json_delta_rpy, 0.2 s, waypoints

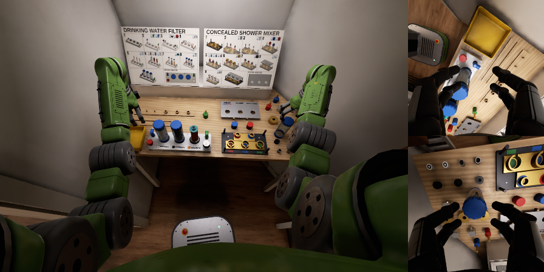R 558 -498 164, 0 0 -100, 25 97 0, 59, tips 19 -37 146, 18 37 146, -18 37 146, -18 -37 147. L 611 243 217, 0 0 -100, 94 33 0, 58, tips 19 37 147, 18 -37 146, -18 -37 147, -18 36 146. Base. Camera 102 -9 842, 51 -6 -86, -12 -99 0

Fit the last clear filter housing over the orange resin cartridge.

{"right": {"position": {"x": -1.9, "y": -1.6, "z": -12.4}, "rotation": {"roll": 0.1, "pitch": 0.1, "yaw": 0.5}, "thumb": {"thumb_x": 0.0, "thumb_y": -0.1, "thumb_z": 0.0}, "index": {"index_x": 0.0, "index_y": 0.7, "index_z": 0.0}, "middle": {"middle_x": 0.0, "middle_y": -0.6, "middle_z": 0.1}, "ring": {"ring_x": 0.0, "ring_y": 0.2, "ring_z": 0.0}}, "left": {"position": {"x": -0.1, "y": 0.0, "z": 0.1}, "thumb": {"thumb_x": -0.1, "thumb_y": 0.4, "thumb_z": 0.2}, "index": {"index_x": 0.0, "index_y": -0.7, "index_z": 0.0}, "middle": {"middle_x": 0.0, "middle_y": 0.1, "middle_z": 0.1}, "ring": {"ring_x": 0.0, "ring_y": 0.2, "ring_z": 0.0}}, "base": {"forward": 0.0, "left": -0.1, "turn_left": 0.0}}
